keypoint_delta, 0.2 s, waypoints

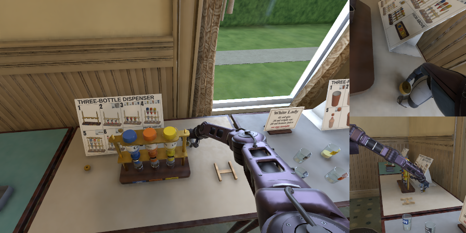R 68 694 520, 0 100 0, -74 0 67, 22, tips 13 15 105, 13 63 105, 5 36 63, -8 34 55, -18 32 50. Base. Head -23 43. Camera 709, 0 68 73, 100 0 0

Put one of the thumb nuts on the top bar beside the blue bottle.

R500500500495500504505500495t500505500i500494500m500500500r500499499l500500499 B500500500
